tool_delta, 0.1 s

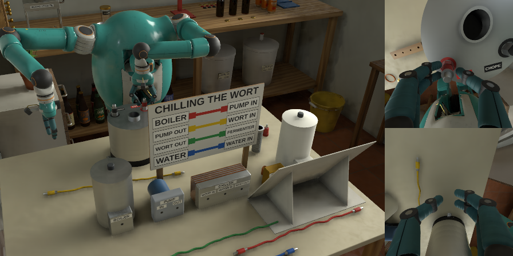R -524 904 1325, 0 100 0, -49 0 87, 21, tips 0 -20 146, 12 19 147, -12 18 146. L -187 874 1526, 0 100 0, -100 0 -7, 26, tips 0 22 145, 12 -21 147, -12 -21 146. Base. Camera 1877, 1 55 84, 100 -2 0

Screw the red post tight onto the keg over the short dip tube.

R500500500500500500501t500500500i500500500m500500500 L501500501500500447501t500500500i500500500m500500500 B500500500
